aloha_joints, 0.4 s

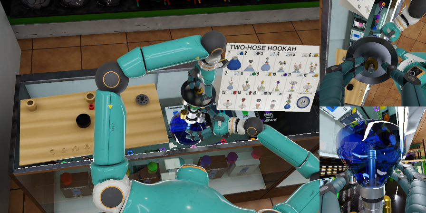R joints 62 56 -53 117 102 -36 -118, 409 31 85, 9 90 -42, -100 9 -2, 92, tips 0 -55 145, 12 61 147, -12 48 146. L joints 134 46 -88 81 -51 99 -80, 408 45 294, 1 0 -100, -80 -59 -1, 40, tips 0 29 145, 12 -28 146, -12 -28 146. Torso joints 487. Base. Camera -257 95 1190, 54 6 -84, 22 -97 7
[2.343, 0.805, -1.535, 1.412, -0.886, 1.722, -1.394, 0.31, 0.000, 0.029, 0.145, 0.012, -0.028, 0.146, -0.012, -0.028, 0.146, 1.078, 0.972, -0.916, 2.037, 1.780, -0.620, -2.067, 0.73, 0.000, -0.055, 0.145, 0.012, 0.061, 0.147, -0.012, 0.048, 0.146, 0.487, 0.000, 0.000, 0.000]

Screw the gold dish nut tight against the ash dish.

[2.405, 0.807, -1.630, 1.413, -0.831, 1.677, -1.062, 0.32, 0.000, 0.029, 0.145, 0.012, -0.028, 0.146, -0.012, -0.029, 0.146, 1.082, 0.966, -0.925, 2.035, 1.773, -0.626, -2.062, 0.61, 0.000, -0.049, 0.146, 0.012, 0.058, 0.147, -0.012, 0.044, 0.147, 0.486, 0.000, 0.000, 0.000]
